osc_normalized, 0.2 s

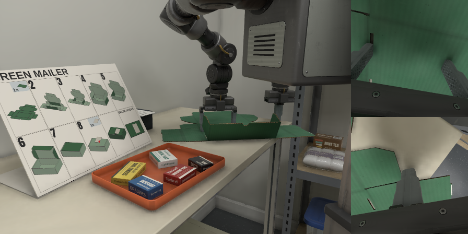R 589 -226 25, 0 0 -100, -13 -99 0, 0. L 559 53 15, 1 0 -100, -14 -99 0, 110. Base. Camera -412 444 308, 95 -22 -23, -23 -97 -1

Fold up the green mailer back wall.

[0.025, 0.009, -0.059, 0.000, 0.000, 0.000, 0.99, 0.000, 0.000, 0.000, 0.000, 0.000, 0.000, -0.99, 0.000, 0.000, 0.000]
